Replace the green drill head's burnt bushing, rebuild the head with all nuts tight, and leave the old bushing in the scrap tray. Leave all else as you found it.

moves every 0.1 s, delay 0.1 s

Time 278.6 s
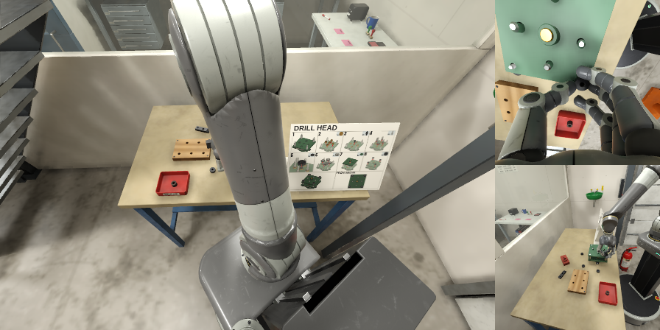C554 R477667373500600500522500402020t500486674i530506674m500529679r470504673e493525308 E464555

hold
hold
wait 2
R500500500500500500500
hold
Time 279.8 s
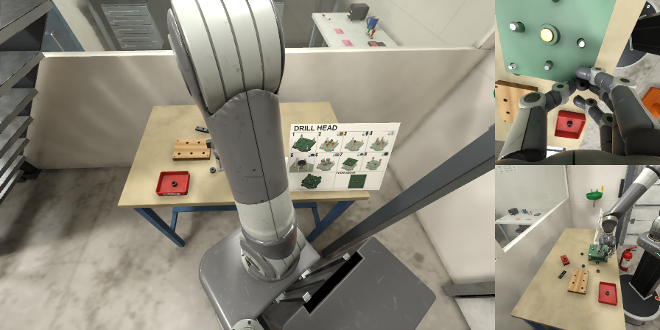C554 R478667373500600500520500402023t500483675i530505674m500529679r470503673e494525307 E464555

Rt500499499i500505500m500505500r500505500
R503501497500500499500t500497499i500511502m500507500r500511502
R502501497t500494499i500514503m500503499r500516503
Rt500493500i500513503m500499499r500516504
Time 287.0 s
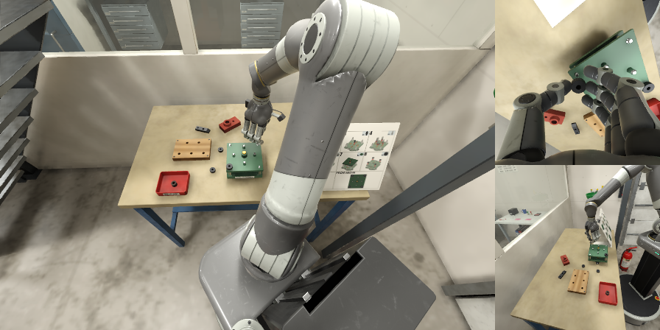C554 R509658404498600497446496416024t500477675i530518677m500524679r470520677e532533328 E464555

R500501500
hold
hold
R500504500t500505499i500499500m500492498r500499500
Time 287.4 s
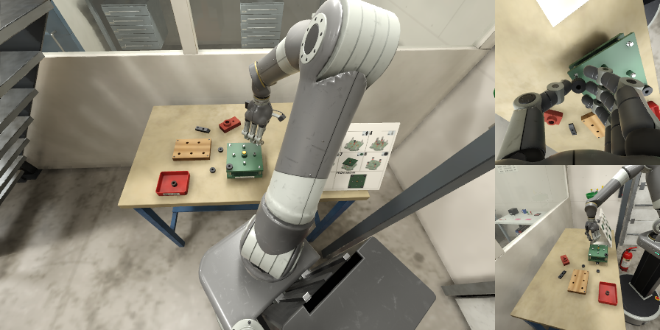C554 R509658404498600497446496416024t500477675i530518677m500524679r470520677e532533328 E464555

R501510501
R501514502
R500514501t500506499i500499500r500499500
R500512500t500506498i500499500m500491497r500499500
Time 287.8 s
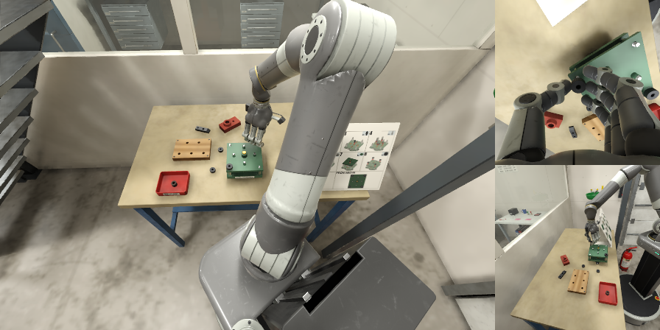C554 R509663405498600497446496416023t500478676i530517677m500524679r470519677e533535331 E464555

R500509500
R500506500
R500504500
hold
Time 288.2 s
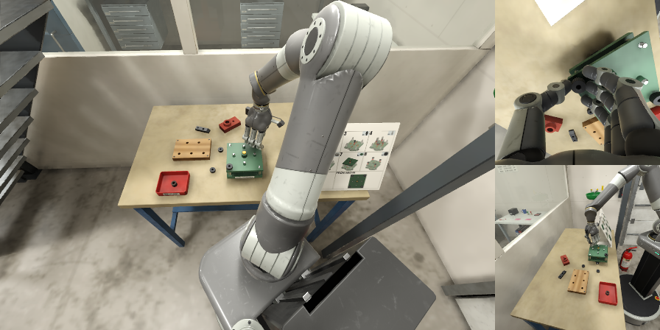C554 R509666405498600497446496416023t500478675i530517677m500524678r470518677e533536333 E464555

R500501500500503500500
R500501500501522499500
R500501499502542498500
R500501499501550498500
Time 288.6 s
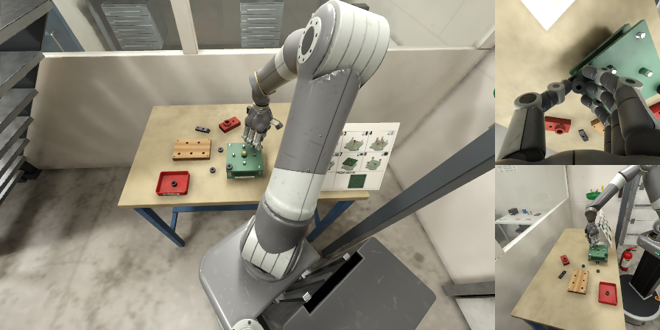C554 R510666405499600499416499445023t500478675i530517677m500524678r470518677e530535332 E464555

R500501499501550498500e488496498
R500501499501550499500
R500501499500551499500
R500501499500552500500
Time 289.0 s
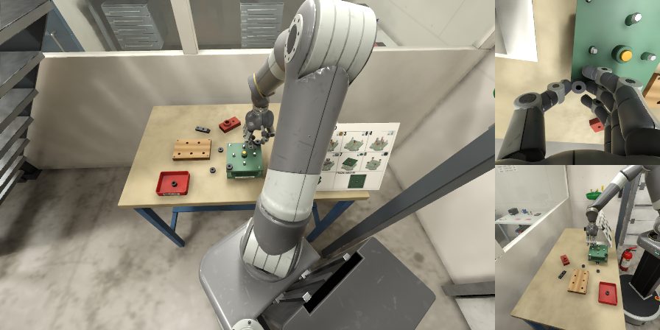C554 R510666405500600500402500520023t500478675i530517677m500524678r470518677e525533331 E464555

R500501499500553500500
R500500499500552500500
R499501500500552500500
R499501500500552500500
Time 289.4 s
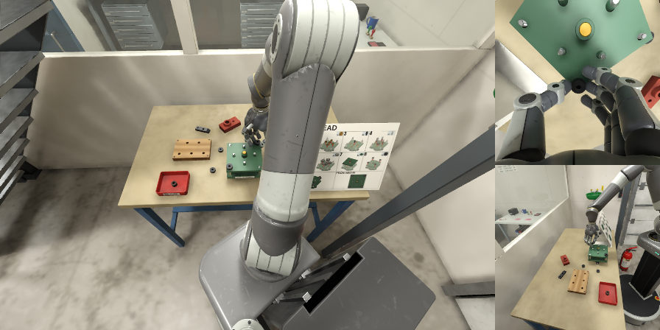C554 R509666404500600500446500584023t500478675i530517677m500524678r470518677e519532330 E464555

R499500500500552500500
R499501500500552500500
R499501500500551500500
R500501501500551500500
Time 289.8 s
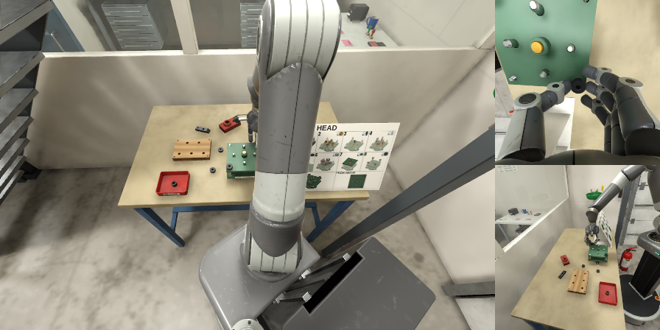C554 R509666404500600500513500599023t500478675i530517677m500524678r470518677e513532330 E464555

R500501501499552500500
R500500501499552500500e492501501
R500501501500551500500
R500501501500552500500
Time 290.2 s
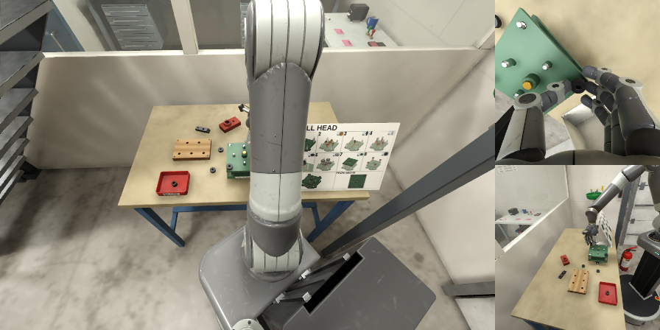C554 R509666404500600500586500552023t500477676i530517677m500523678r470518677e509532330 E464555

R500501500500553500500
R500501501500554499500
R501501500500554499500
R501501500500554500500
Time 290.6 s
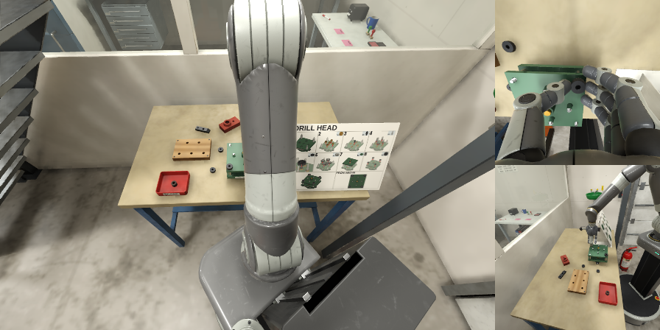C554 R509666404500600500596500472023t500477676i530517677m500523678r470518677e503533330 E464555

R501501500500554500500
R501501500500554500500
R501501500500555500500e488502501
R501501500500554500500
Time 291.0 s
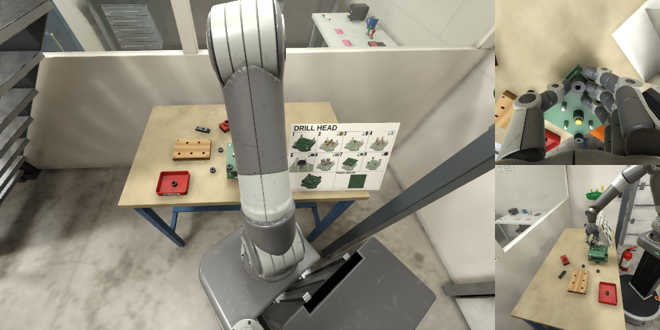C554 R509667405500600500543500410023t500477676i530517677m500523678r470518677e497534330 E464555

R501501499500554500500
R501501499500551499500
R500501499500531499500
R500500499500510500500
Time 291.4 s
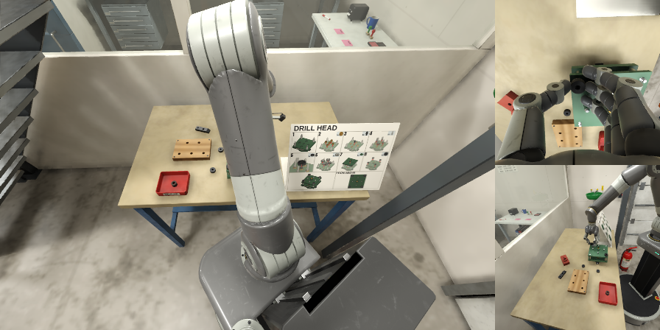C554 R509667405500600500486500401023t500477676i530517677m500523678r470518677e491535330 E464555

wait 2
R500501499t500506499i500499500m500494499r500499500
Rt500502500m500498500r500499500
Rt500499500i500501500m500501500r500501500
R500501499499496500500t500498500i500503500m500502500r500503500
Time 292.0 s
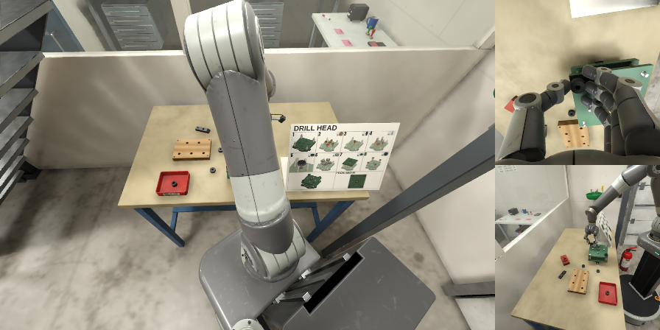C554 R509667405500600500485500401024t500476676i530516677m500524678r470518677e491535330 E464555

R500501499499476500500t500497499i500505500m500504499r500505500
R500500500500456500500t500497500m500504500
R501499500500447500500i500503500m500501500r500503500
R500500500500445500500t500499500i500503500r500503500e520496499
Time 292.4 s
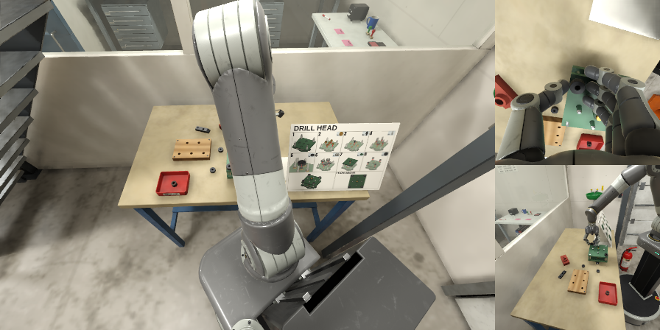C554 R509667404501600500550499413031t500473676i530521677m500527678r470522677e495534330 E464555

R499500500500446501500t500499500i500504501
R500500500500446501500i500504501r500503501
R500500500500446500500
R500500500500446500500i500502500
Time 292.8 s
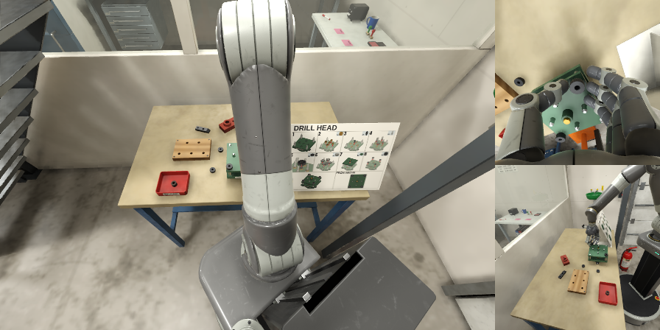C554 R509667404500600500598500479031t500472676i530525678m500526678r470525678e502533330 E464555

R500500500500445500500
R500500500500446501500i500501500
R500499500500446501500
R500499500500446500500
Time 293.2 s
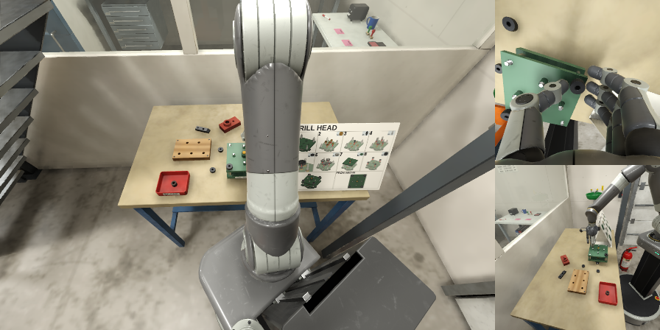C554 R509667404500600500581500559031t500472676i530526678m500526678r470525678e508532330 E464555

R500500499500447500500
R500500500500449500500
R500500500500449500500
R500500500500448500500
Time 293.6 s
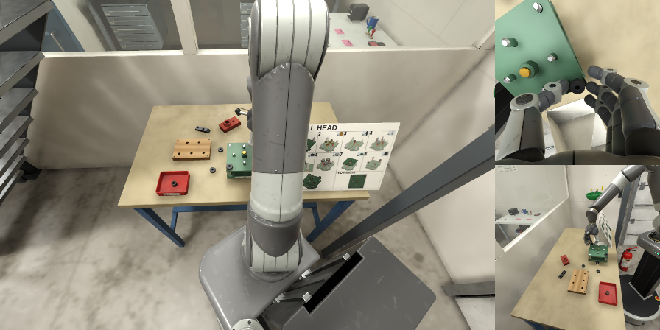C554 R509667404500600500514500599031t500472676i530526678m500526678r470525678e512532330 E464555

R500500500499448500500e515501502
R500500500499449500500
R501500500500449500500
R500500500500449500500
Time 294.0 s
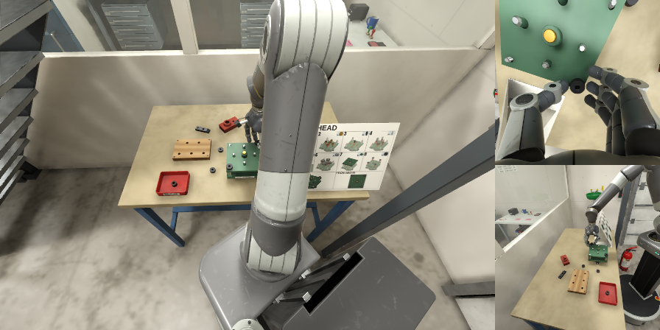C554 R509667404500600500447500585031t500472676i530526678m500526678r470525678e518533330 E464555

R500500500500448500500
R500500500500448500500
R500500500500449500500
R500500500499449500500
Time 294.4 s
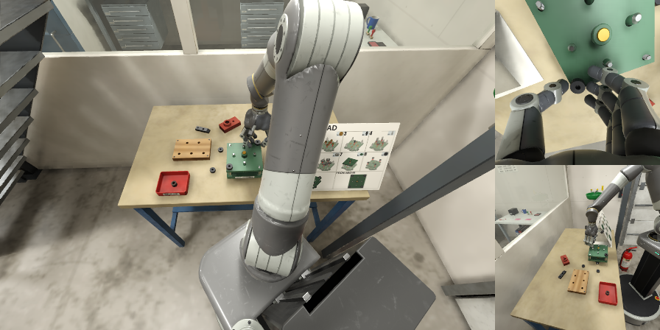C554 R509667404500600500401500512031t500472676i530526678m500526678r470525678e523533331 E464555

R500500500499448500500
R500501500500446500500
R500500500500446500500t500505500i500496500m500495500r500495500e517504501
R500500500500446500500
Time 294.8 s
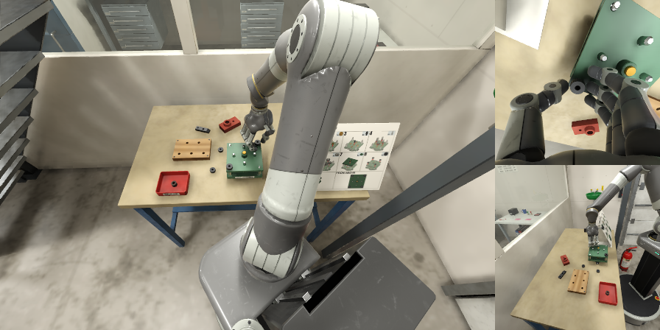C554 R509667404500600500424500435027t500474676i530524678m500524678r470524678e529534331 E464555

R501500500500456501500t500505500i500496500m500495500r500495500
R500500500500478501500t500501500i500501500m500499500r500500499
R499500500500506500500t500505498i500499500m500497499r500499499
R499500500500533500500t500509496i500497499m500495498r500497499
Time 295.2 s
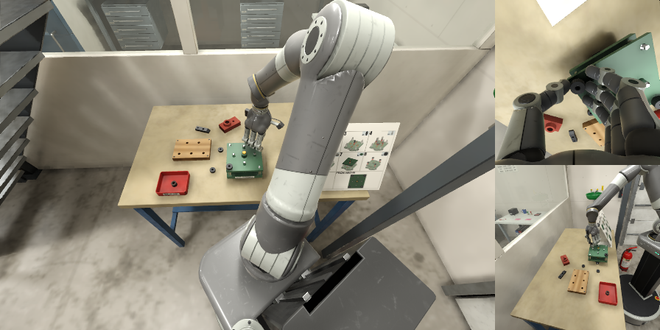C554 R509667404500600500436500424025t500476676i530522678m500524678r470521677e532535331 E464555

R499500500500548500500t500511496i500495499m500494498r500496499
R500500499500552500500t500511496i500495499m500492498r500495499
R500499499500553500500i500497499
R499499499500553500500
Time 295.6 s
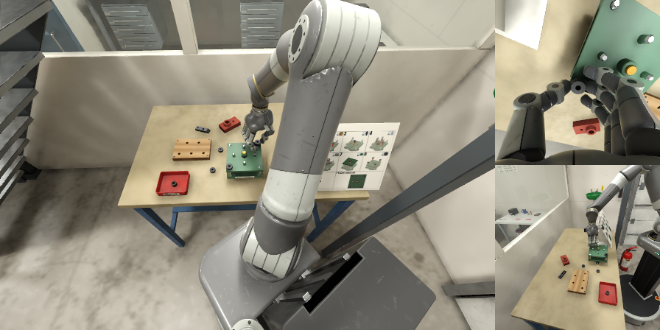C554 R509667404500600500400500493023t500477675i530517677m500524678r470516676e526534331 E464555

R499499499500552500500t500510497i500498500m500491498
R499499500500552500500i500499500m500491497r500499500
R499500500500552500500
R498500500500551500500t500510497i500499500m500490497r500499500
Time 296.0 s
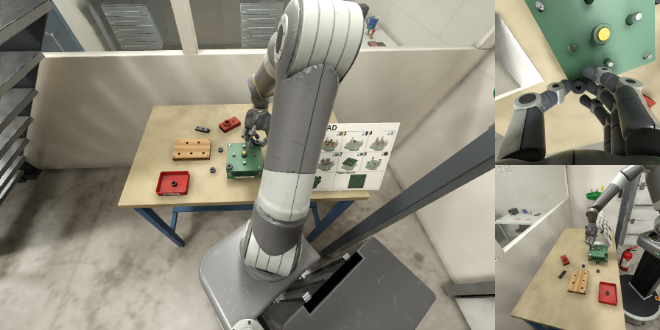C554 R509667404500600500419500558023t500478675i530516677m500524678r470515676e520533331 E464555

R499499500500552500500
R499499501500552500500e491500500
R499499501500552500500
R499499501500552500500
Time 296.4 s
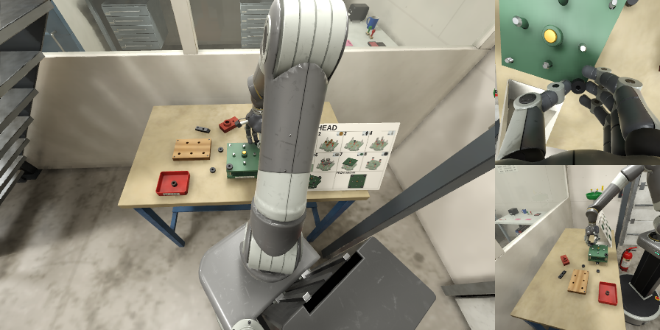C554 R509667404500600500495500600023t500478676i530516677m500524678r470515676e516532330 E464555

R499500501500552500500t500509497i500501500m500491497
R500500502500552500500r500501500
R500499502500552500500t500508497
R500499501500553499500m500491498
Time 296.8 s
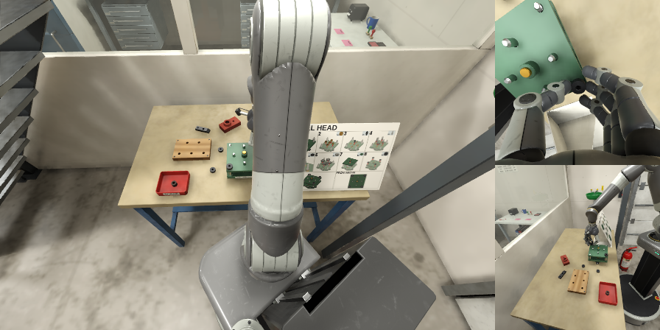C554 R509667404500600500568500573023t500477676i530516677m500523678r470515676e511532330 E464555

R501500501500554499500t500509497
R501500501500554500500t500510497i500499500r500499500
R501499501500554500500m500490497
R501500501500554500500e490500500
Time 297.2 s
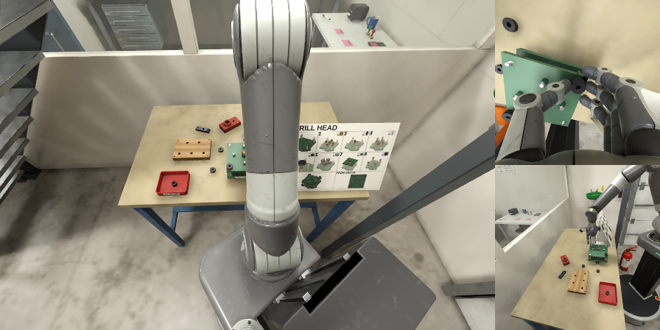C554 R509667404500600500600500509023t500477676i530516677m500523679r470515676e505533330 E464555

R501500500500554500500t500509497m500491497
R502500500500555500500t500508497i500501500m500492497r500501500
R501500500500555499500t500507497i500502500
R501500500500554499500t500507498r500502501
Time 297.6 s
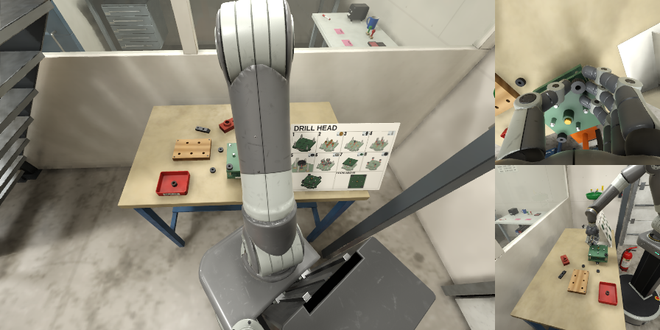C554 R509667404500600500566500425023t500477676i530517677m500524678r470515676e499533330 E464555

R501500499500554500500m500492498
R501499499500554500500t500510497i500499500m500491498r500499500e487503499
R501500499500554500500t500510497
R501500499500538500500t500504499i500499500m500496499r500499500
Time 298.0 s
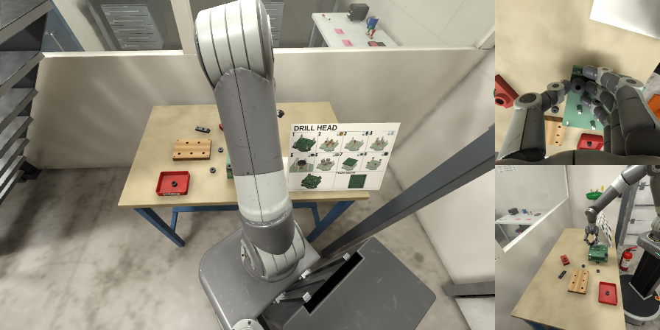C554 R509667405499600500499500400023t500477676i530517677m500524679r470516677e492535330 E464555

R501500499500516499500t500499500i500501500m500500499r500501500
Rt500498500i500503500m500502500r500503500
R500500499t500497500i500505500m500503500r500505500
Rt500496500i500505500m500504500r500505500
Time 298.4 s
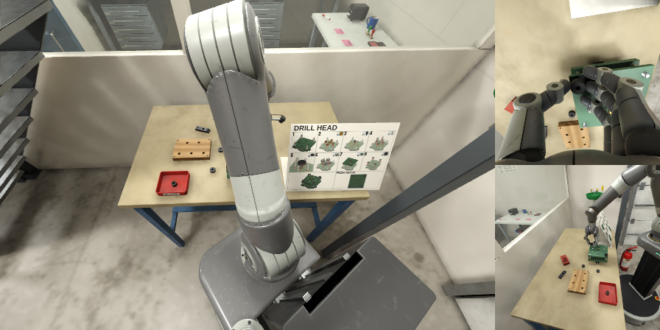C554 R509667405500600500484500401027t500475676i530519677m500525679r470518677e491535330 E464555

hold
R500500500500499500500m500500499r500503500
R500500500500484500500i500503501m500499500r500504501
R500500500499463500500i500503501r500504501
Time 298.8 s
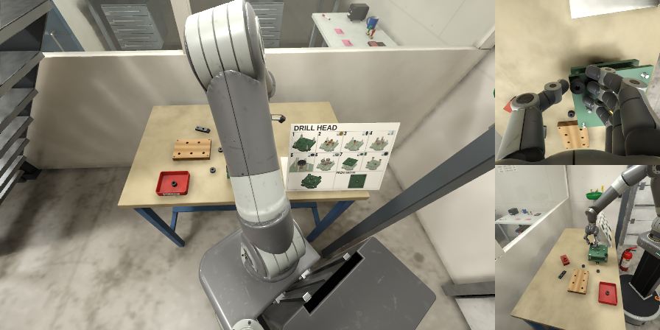C554 R509667404500600500495500400032t500472676i530522677m500527678r470522677e492535330 E464555

R500499500499452500500i500503501m500499500r500504501
R500499500500450501500
R500500499500449501500
R500500499500449500500
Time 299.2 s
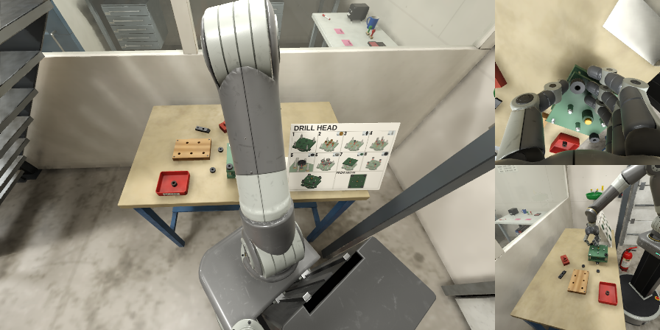C554 R509667404500600500572500431031t500472676i530525678m500527678r470526678e498533330 E464555

R500500500500450500500e516497500
R500500500500449500500i500501500
R501500501500449500500
R500500500500450501500
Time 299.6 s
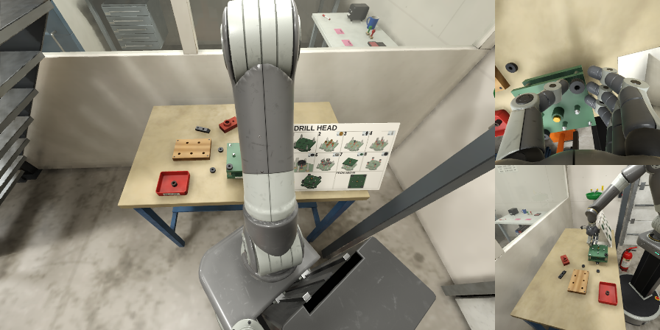C554 R509667404500600500600500502031t500472676i530526678m500527678r470526678e504533330 E464555

R499499500500450501500
R500499500500450500500
R500500500500449500500
R500500500500449500500
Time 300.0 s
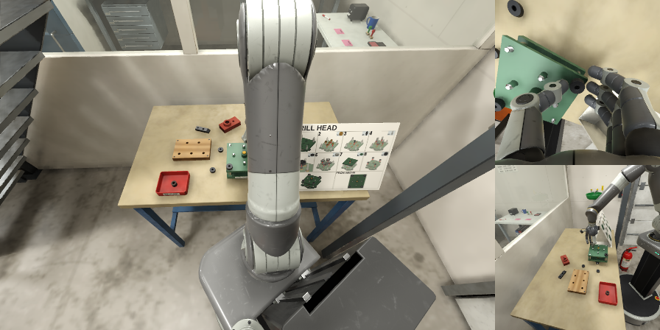C554 R509667404500600500576500565031t500472676i530526678m500527678r470526678e509532330 E464555

R500500500500450500500
R500500500500450500500
R500500500499449500500
R500500500499450500500e515501501
